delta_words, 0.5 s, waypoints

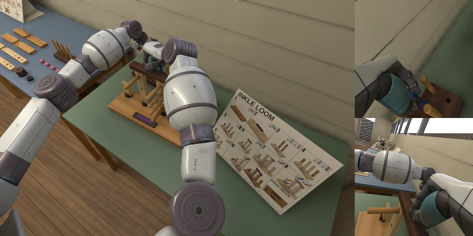R -133 555 660, -30 94 19, -41 -31 86, 0, tips 16 61 149, 26 67 156, 9 56 79. L -118 739 922, 1 100 -1, -92 0 -40, 7, tips 22 -42 153, 33 -67 154, 9 -71 155. Base. Camera 1637, -2 81 59, 100 3 0

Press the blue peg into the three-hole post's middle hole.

R down 20 away 6 tipnear 1t508516493i505469486m500500500 L left 22 up 88 near 11 tipaway 5 cw 5 close 7t500488496i499504498m500507497 B500500500
